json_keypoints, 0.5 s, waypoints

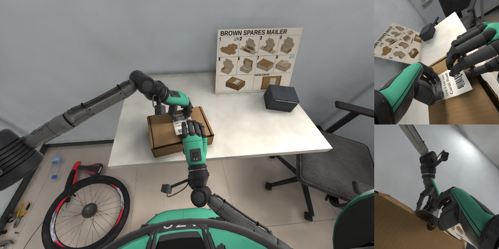R 413 -32 108, 94 5 -33, 33 4 94, 27, tips 15 23 124, 21 66 125, 4 66 126, -12 66 121, -28 69 109. L 487 -18 89, 1 -2 -100, -32 95 -2, 25, tips 15 -27 124, 21 -67 125, 4 -67 125, -13 -67 122, -27 -69 109. Base. Head -5 48. Camera 117 -7 535, 59 -6 -80, -9 -100 1
{"right": {"points": [300.1, -37.9, 147.1, 405.5, -32.7, 85.2, 421.1, -31.0, 130.0], "thumb": [15.3, 23.5, 124.1], "index": [20.8, 65.7, 124.9], "middle": [3.8, 66.2, 125.6], "ring": [-12.2, 66.5, 121.4], "little": [-28.1, 68.9, 109.3]}, "left": {"points": [485.4, -15.5, 209.0, 479.8, 3.5, 88.5, 494.2, -39.4, 89.5], "thumb": [14.9, -26.6, 123.6], "index": [21.0, -66.8, 125.3], "middle": [4.1, -67.0, 124.9], "ring": [-12.9, -67.3, 121.8], "little": [-27.0, -69.3, 109.1]}, "base": [0.0, 0.0, 0.000], "head": [-0.087, 0.836]}

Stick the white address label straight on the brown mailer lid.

{"right": {"points": [278.3, -42.2, 154.1, 383.2, -36.9, 90.8, 399.7, -35.1, 138.1], "thumb": [13.9, 21.2, 124.8], "index": [20.8, 65.8, 124.9], "middle": [3.9, 66.1, 125.7], "ring": [-12.2, 66.6, 121.3], "little": [-28.0, 69.1, 109.4]}, "left": {"points": [485.6, -14.4, 201.1, 479.6, 4.3, 80.6, 494.0, -38.6, 81.7], "thumb": [14.1, -27.0, 124.9], "index": [21.0, -66.6, 125.3], "middle": [4.1, -67.1, 125.0], "little": [-27.1, -69.2, 109.1]}}
